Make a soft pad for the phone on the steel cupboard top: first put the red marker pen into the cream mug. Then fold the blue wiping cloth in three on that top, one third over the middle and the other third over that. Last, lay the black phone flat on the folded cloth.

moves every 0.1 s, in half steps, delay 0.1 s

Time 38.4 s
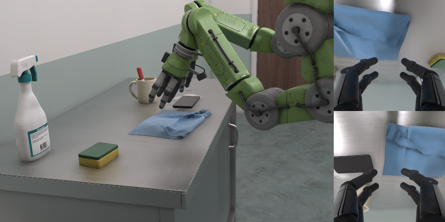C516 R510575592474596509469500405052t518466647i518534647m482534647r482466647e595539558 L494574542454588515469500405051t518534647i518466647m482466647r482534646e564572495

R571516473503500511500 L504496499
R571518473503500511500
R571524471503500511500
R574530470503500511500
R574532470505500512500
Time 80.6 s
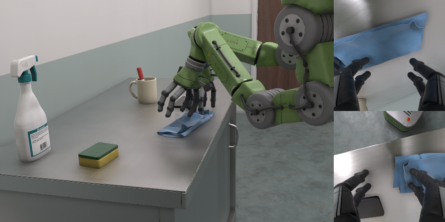C516 R529597593501600502454502411091t518447647i518553647m482553647r482447647e598546559 L505589559461592507434477429089t519552647i518447647m482447647r482553647e566574501

L523506465
L519502458
L510500451
L501500446
L492500443
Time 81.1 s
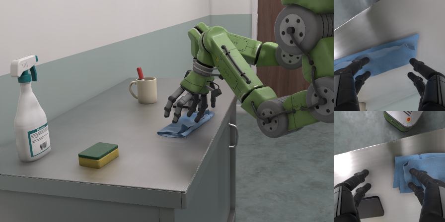C516 R529597593501600502454502411091t518447647i518553647m482553647r482447647e598546559 L510591549461592508434478429089t519552647i518447647m482447647r482553647e572577492

L482500442
L475498443
Ri500499500 L473498442
Ri500499499 L473498442
L473498442e506500487
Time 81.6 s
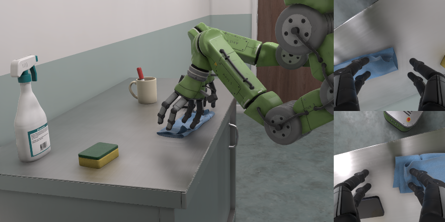C516 R529597593501600502454502411091t518447647i518553647m482553647r482447647e598546559 L505591533461592508433478429089t519552647i518447647m482447647r482553647e575579485

L473498444e505498491
Ri500499500 L472496448e499498496
Ri500500501 L475486459e492490500
L476472474
L478464489
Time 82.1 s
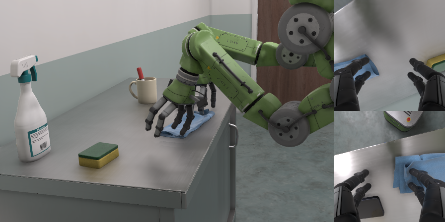C516 R529597593501600502454502411090t518447647i518553646m482553647r482447647e598546559 L497590519461592508433478429089t519552647i518447647m482447647r482553647e575578483

L481460501
L485454510e464480523
Re498502499 L487452517e462482524
L492470514
hold
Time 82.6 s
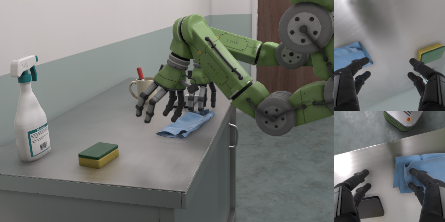C516 R529597593501600502454502411090t518447647i518553647m482553647r482447647e598546559 L490578521461592507434477429089t519552647i518447647m482447647r482553647e566571488

hold
hold
R502484499 L508500523500504500500m500500499r500499500
R507468498 L514500550499510498500
R526454504 L519500570497518497500
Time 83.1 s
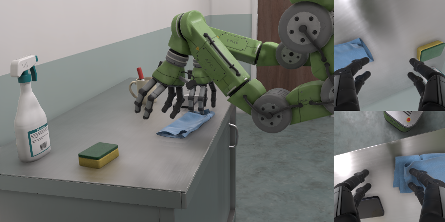C516 R529596593501600502454502411090t518447647i518553647m482553647r482447647e598545559 L491578523461592508433477429089t519552647i518447647m482447647r482553647e566571488

R552448509502502501500 L522500580497524497500
R567450514505508506500 L525502585497526497500
R576460516507514511500 L527500585499526496500
R586470521509518513500 L525500585499526496500
R590476527511518514500 L523500584499526498500
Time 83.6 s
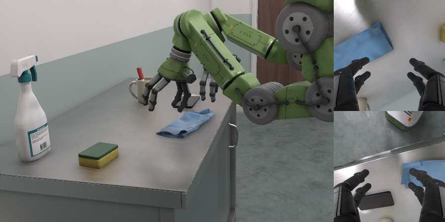C516 R544583596494600507447503415090t518447647i518553647m482553647r482447647e613551557 L497579547467594512418478448089t519552647i518447647m482447646r482552647e561567498

R592480527511518512500 L522502586499526498500
R592482527511518512500 L522502586501526496500
R591482529509518513500 L522502586501528496500
R591480529509518513500 L522502586499528496500
R592480527511518512500 L521502585495528494500
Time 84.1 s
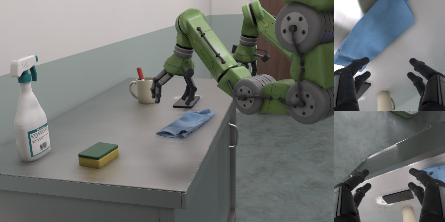C516 R566579604484597518435503424090t518447647i518553647m482553647r482447647e629559554 L502580568474595517407481468089t519552647i518447647m482447646r482552647e558565508

R592482527511518512500 L521504583492528493500
R592482527511518514500 L521504583490528491500
R586482526509516513500 L521506585490528491500
R554490516505510506500 L521506583490528491500
R519496506502504501500 L521506583490530491500
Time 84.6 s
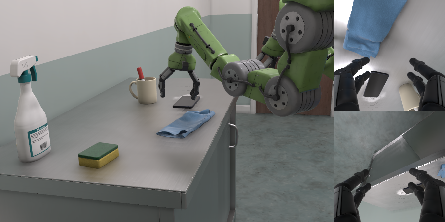C516 R590573611474592530423500436090t518447647i518553647m482553647r482447647e645567550 L508582592486598513401487494089t519552647i518447647m482447646r482552647e553556526

L519506585490530491500
L517508584490528491500
L517512576490528491500
Re509484492 L517516568492526491500e492474535
L515522556497516497500
